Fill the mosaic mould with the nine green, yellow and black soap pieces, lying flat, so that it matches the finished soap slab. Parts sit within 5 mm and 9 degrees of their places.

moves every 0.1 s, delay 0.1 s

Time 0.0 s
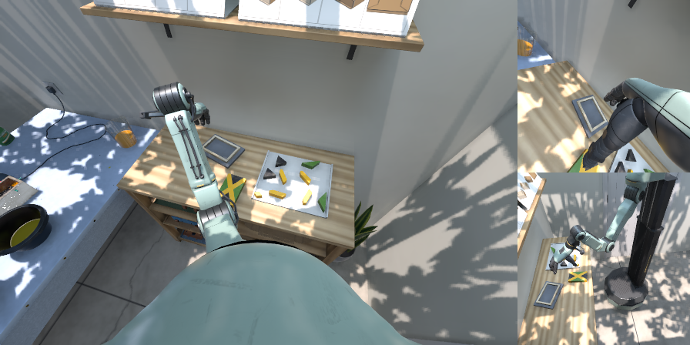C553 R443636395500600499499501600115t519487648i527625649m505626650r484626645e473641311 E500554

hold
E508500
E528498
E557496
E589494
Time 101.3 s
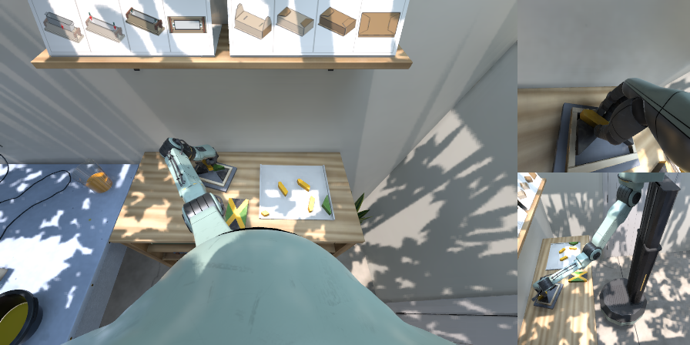C555 R437710405499600500573501568017t519537649i530574650m509573650r487550571e463638309 E500556

R499500501
R499500501
hold
hold
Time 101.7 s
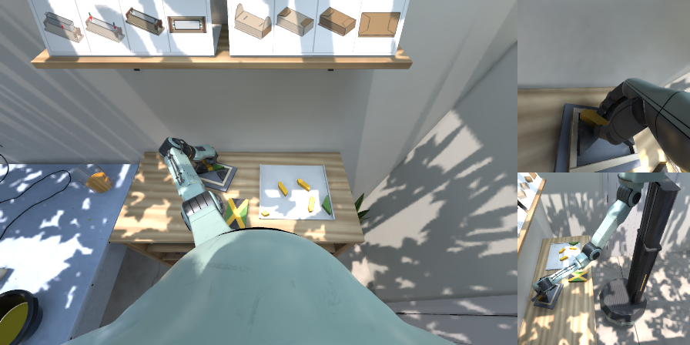C555 R437710405499600500573501568017t519537649i530574650m509573650r487550571e463637310 E500556

hold
R500500499
hold
R500500499
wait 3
Rt500503500i500499500m500499500
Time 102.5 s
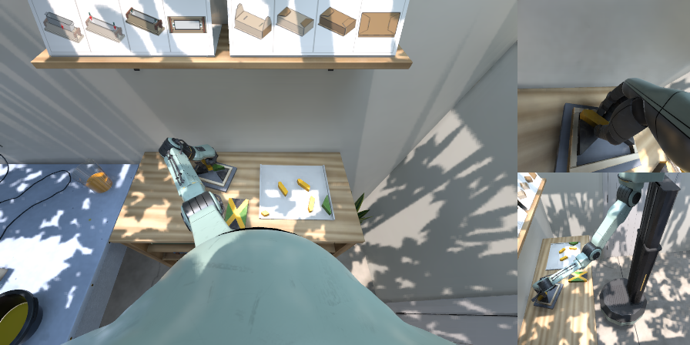C555 R437710405499600500573501568017t519537649i530574650m509573650r487550571e463637309 E500556

Rt501500500i500499500m500499500
Rt500499500i500501500m500501500
hold
Rt500499500i500502500m500502500
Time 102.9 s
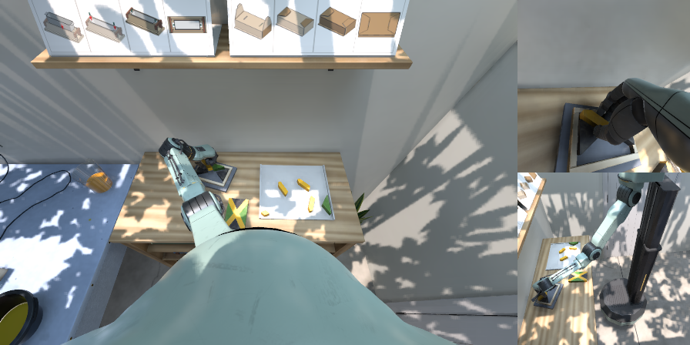C555 R437710405499600500573501568020t520535649i530575650m509574650r487550571e463637309 E500556

Ri500502500m500503500r500500501
Rt500495500i500506500m500506500r500499504
Rt500495500i500506500m500507500r500499506
Rr500499506
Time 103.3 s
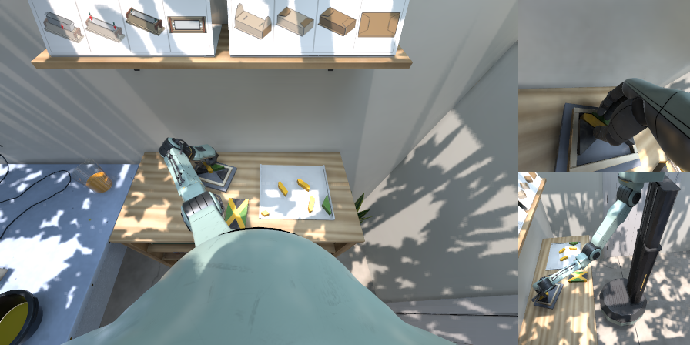C555 R437710405499600500573501568029t520532649i530580650m509580650r487549574e463637309 E500556

Rr500499505
hold
hold
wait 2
R501500497t500505500i500496500m500496500
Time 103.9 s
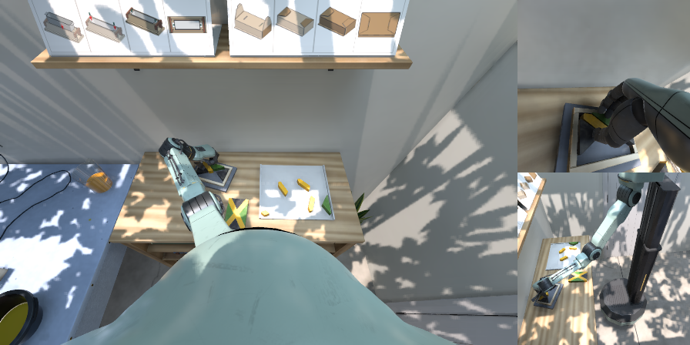C555 R437710405499600500573501568033t519530649i530582650m509582650r487548579e463637309 E500556

R502500494t500507500i500495500m500494500
R504500491i500495500
R504500489t500505500i500495500m500495500
R504500488t500504499i500497500m499497499r500500499
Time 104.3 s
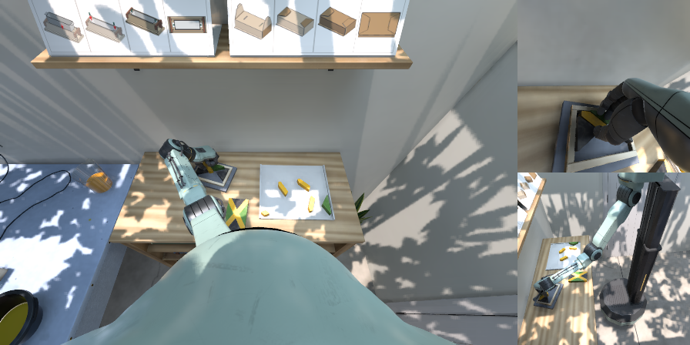C555 R438710402499600500573501568021t520537649i530577650m509577650r487548579e465642305 E500556

R504500488t500501500r500500501
R505500488i500499500m500499500
R505500488r500500501
R504500488
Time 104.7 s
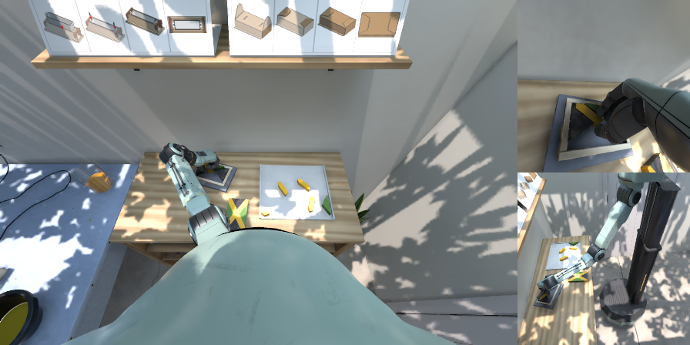C555 R440710397499600500573501568017t520538649i530574650m508574650r487548580e468647300 E500556

R504500488
R504500489
R504501490
R502503494
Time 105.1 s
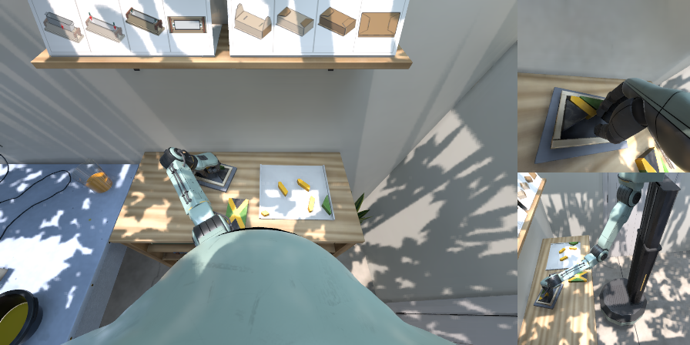C555 R442710392498600500573501568017t520538649i530574650m508574650r487548580e470651295 E500556

R501506498
R500506500
R500505500
R500504500
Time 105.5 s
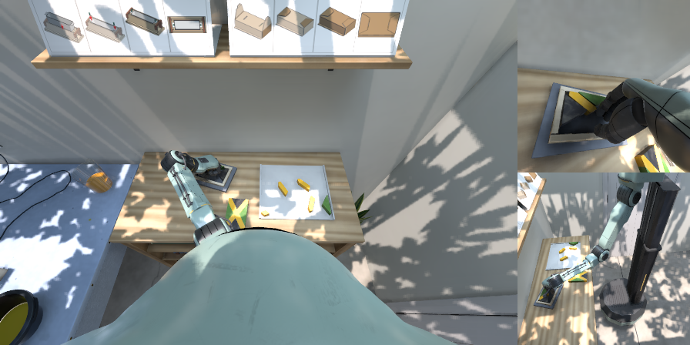C555 R442712390499600500573501568017t520538649i530574650m508574650r487548580e470651295 E500556

R500502500
R500502500
hold
hold
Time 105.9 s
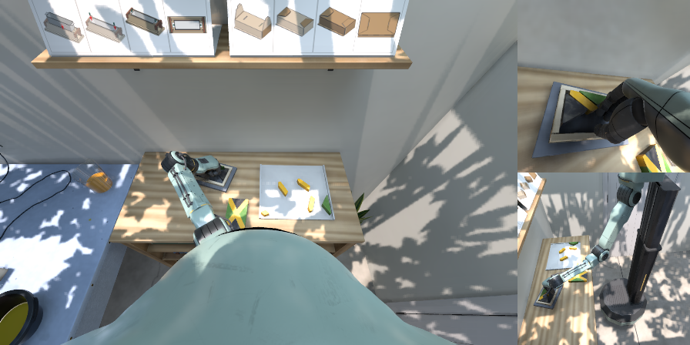C555 R442713391498600500573501568016t519539649i530574650m508574650r487548580e470651295 E500556

hold
R499502501
R499501502t500500499
R498501503
R498501503
R498500503
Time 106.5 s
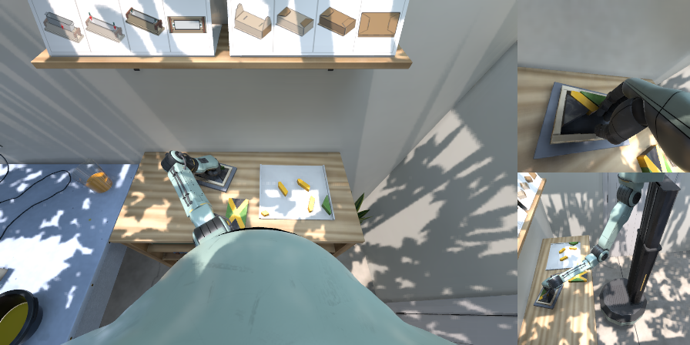C555 R441713391499600500573501568016t519539648i530574650m508574650r487548580e470650296 E500556

R498499503t500500501
R498499503
R498500502
R498500502
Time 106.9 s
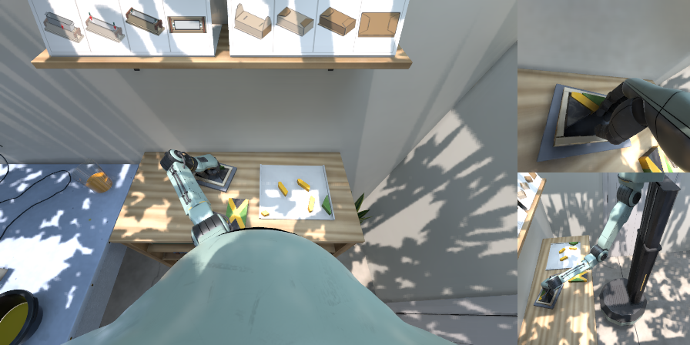C555 R440713393499600500573501568016t519538649i530574650m508574650r487548580e469649297 E500556

hold
R499499501
hold
hold
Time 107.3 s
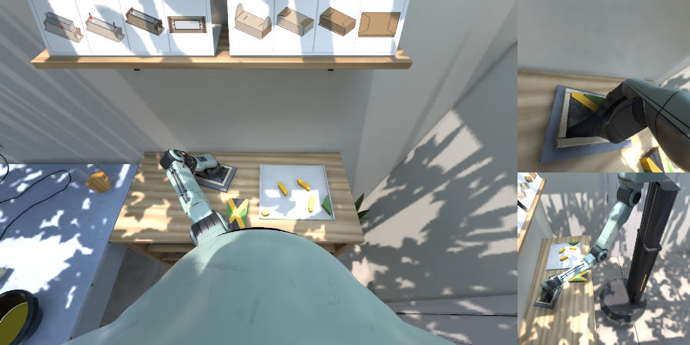C555 R440713393499600500573501568016t519539649i530574650m508574650r487548580e468648298 E500556

hold
R501496500
R501491499
R504488499500498500500
R507488499500494500500
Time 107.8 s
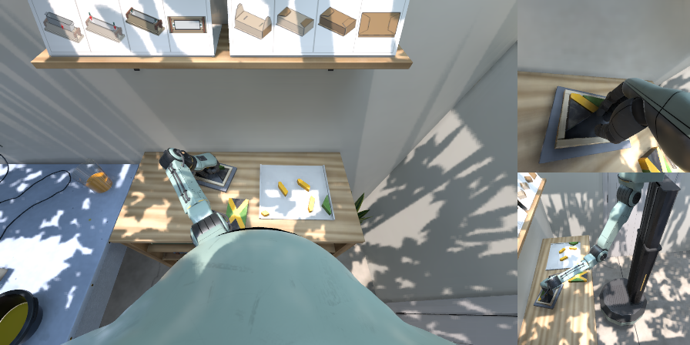C555 R440710393499600500573501568016t519539649i530574650m508574650r487548580e469649297 E500556

R512491499499489500500
R516494499499486500500
R517496498500484500500
R518496498500483500500
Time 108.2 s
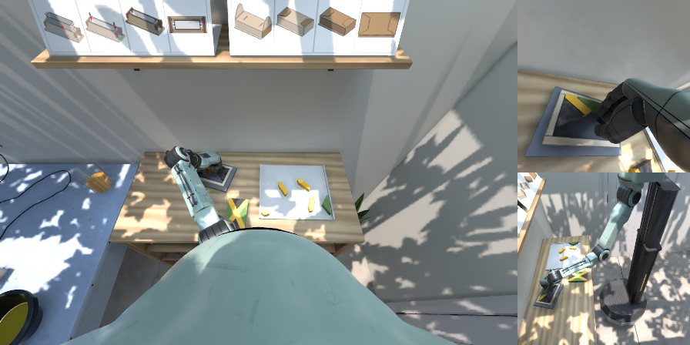C555 R446706392499600499560502580016t519539649i530574650m508574650r487548580e476655291 E500556

R518495499501483500500
R517495499501484500500
R517496499500484500500
R517496499500484500500
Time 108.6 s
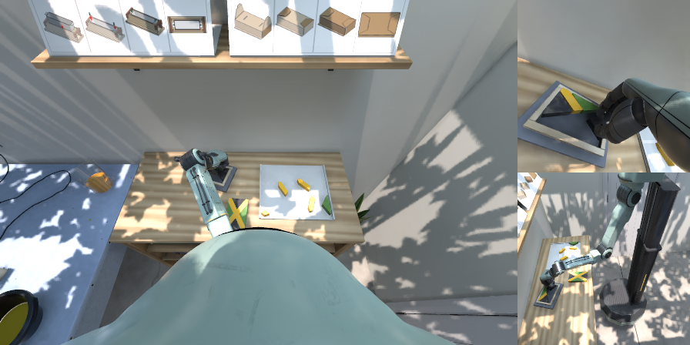C555 R454704392499600499537501593016t519539649i530574650m508574650r487548580e484659285 E500556

R518495499500484500500
R518495499500484500500
R518496499500483501500
R518497499500484501500
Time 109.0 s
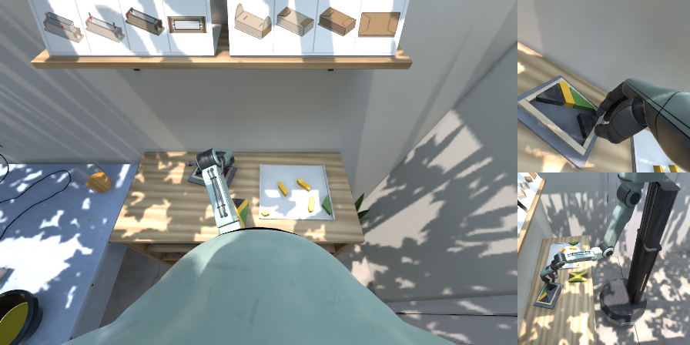C555 R462702391500600499513501599016t519539649i530574650m508574650r487548580e491662281 E500556

R516496500500486500500
R514496499500487500500
R510498499500490500500
R507499499500494500500
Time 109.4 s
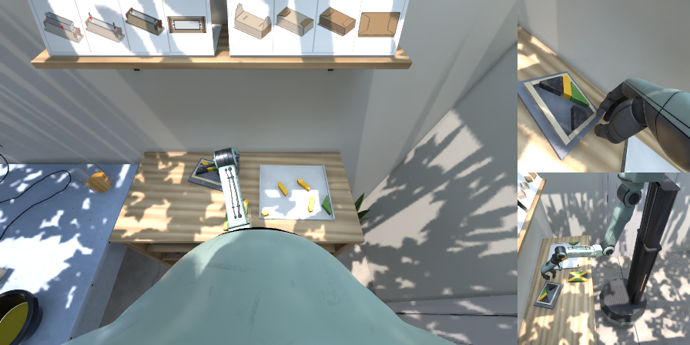C555 R469701391499600499491501600016t519539649i530574650m508574650r487548580e495663280 E500556

R504499500500497500500
R501499500
hold
hold
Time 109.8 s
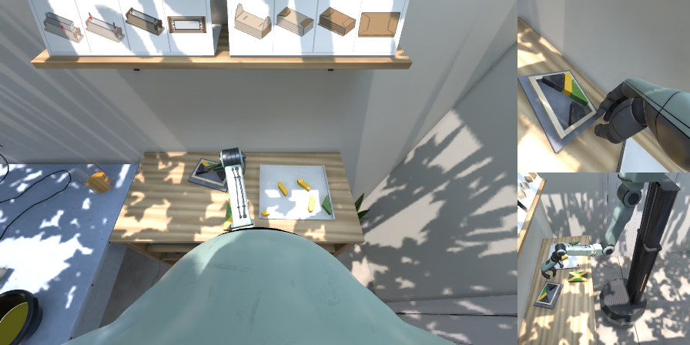C555 R470700391500600499487501599016t519539649i530574650m508574650r487548580e495663280 E500556

R504500499500497500500t500499500i500501500m500501500
R509501498500492500500t500495500i500504500m500504500
R515502496500487500500t500492500i500507500m500508500
R518502495500484500500t501490500i500510500m500510500
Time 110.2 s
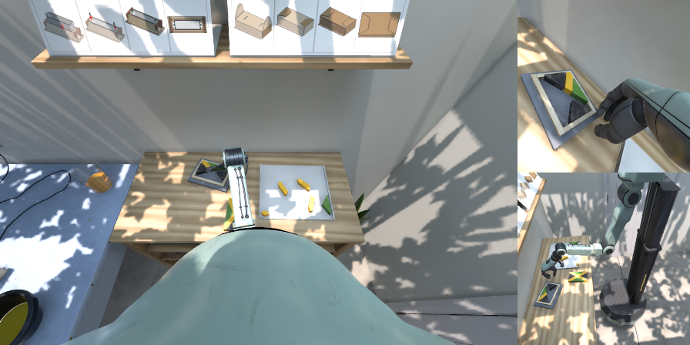C555 R473700390500600499478501598021t519536649i530576650m508576650r487548580e497663279 E500556

R519502494500483500500t501491500i500509500m500509500
R519502494499483500500
R519503494499483500500
R519502495500483501500
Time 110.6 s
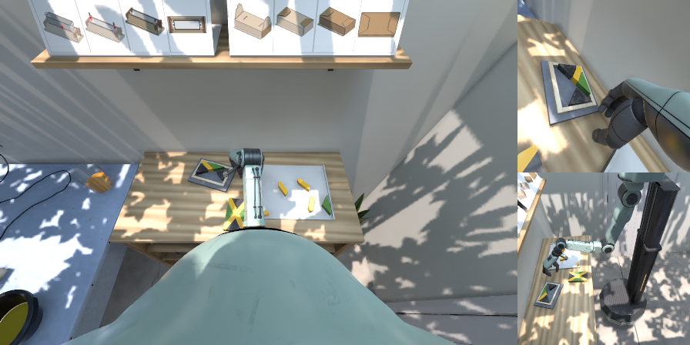C555 R481701388501600499454501589040t520526649i530586650m508586650r487548580e501663280 E500556

R519502495500483501500t500499500
R519501495500482500500
R519502495499482500500
R519502494499483500500
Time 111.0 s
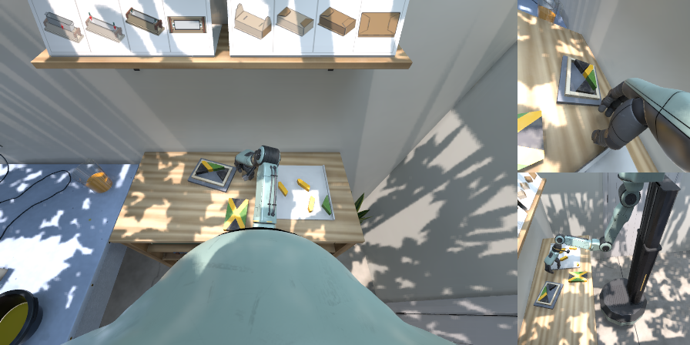C555 R490702385500600500431500573042t520526649i530586650m508587650r487548580e506661284 E500556

R519502495500483500500
R519502494500483500500
R519501495499483499500
R519501495499483499500
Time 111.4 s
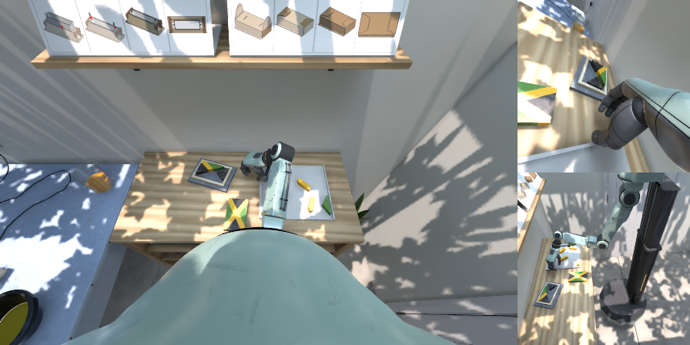C555 R498703383500600500415500552042t520526649i530586650m508587650r487548580e510659289 E500556

R519502495499483500500
R519502494499483500500
R520501495500483500500
R519501495500483500500
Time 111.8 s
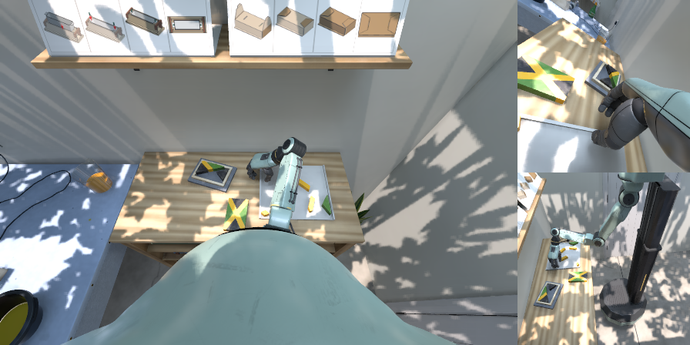C555 R507704381501600500404501528042t520526649i530586650m508587650r487548580e515655295 E500556

R519502494499483500500
R518502495499482499500
R518502495499482499500
R519502494499483500500
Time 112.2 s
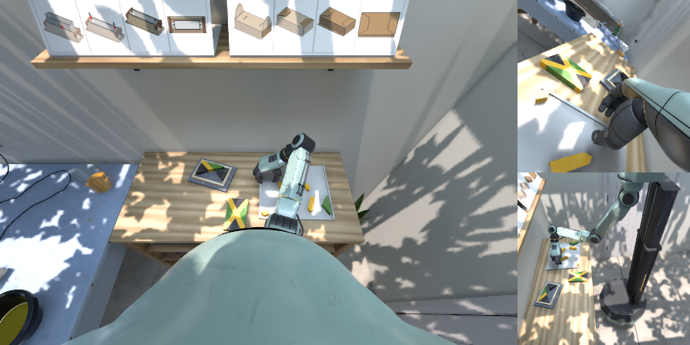C555 R515705378501600500400501500042t520526649i530586650m508587650r487548580e520650302 E500556

R519503495500483500500
R519503496500483499500
R519505497500483499500
R518506497500483499500
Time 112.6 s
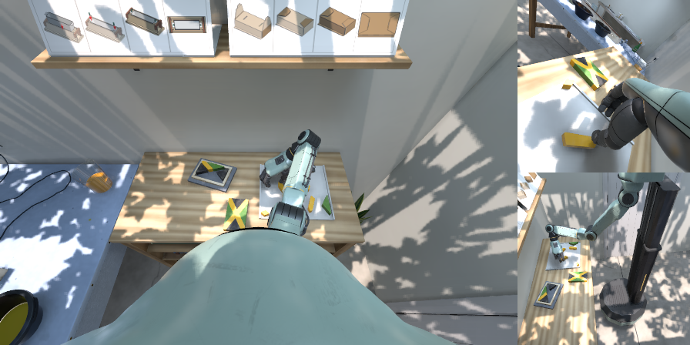C555 R524706377501600500403501474042t520526649i530586650m508587650r487548580e523645309 E500556

R517505498499485499500
R515504498499487500500
R511503498500490500500
R507502498500493499500
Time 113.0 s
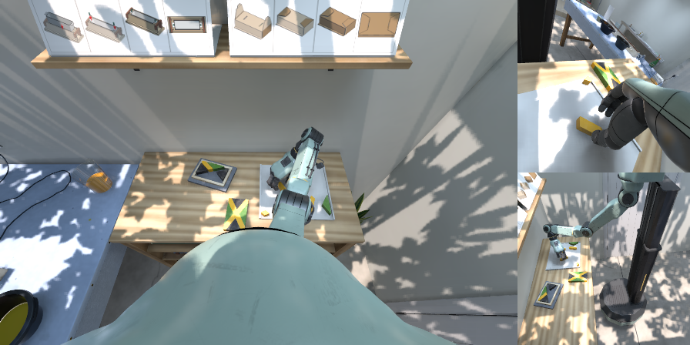C555 R531709375501600500411501453042t520526649i530586650m508587650r487548580e526639314 E500556

R504501500500496499500
R501500500
hold
hold
